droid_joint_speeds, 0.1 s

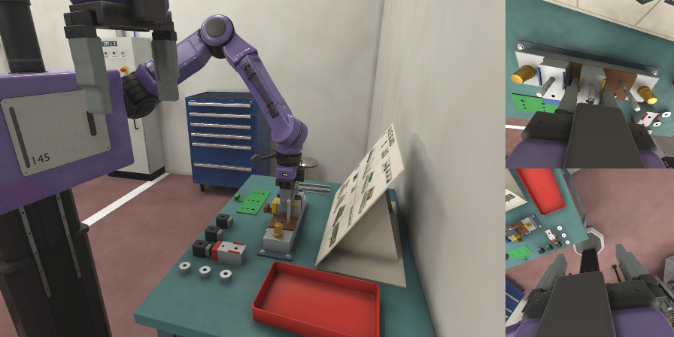R joints 145 23 60 83 99 117 -171, 478 -105 424, 0 0 -100, 0 -100 0, 94. L joints 136 34 6 101 -33 -48 40, 492 357 71, 0 0 -100, 18 -98 0, 41. Torso joints 798. Base. Camera 773 -366 468, -44 82 -35, 88 47 -2

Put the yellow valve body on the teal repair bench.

[0.00, 0.00, 0.00, 0.00, 0.00, 0.00, 0.00, 0.00, 0.01, 0.01, -0.01, 0.01, 0.00, 0.00, -0.01, 0.66, 0.000, 0.000, 0.000, 0.00]
